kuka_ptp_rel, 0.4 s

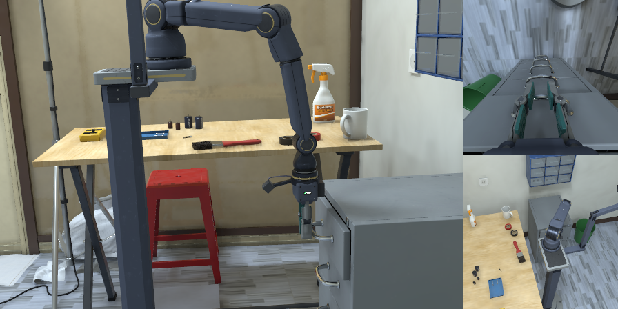R joints 36 90 6 82 -40 9 4, 444 -201 583, 0 0 -100, 0 100 0, 24. Camera 206 -1477 1090, 5 97 -23, 100 -6 -4

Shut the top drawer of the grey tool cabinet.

PTP_REL {A1 0.07, A2 0.33, A3 0.88, A4 -1.47, A5 0.16, A6 1.43, A7 -0.39}
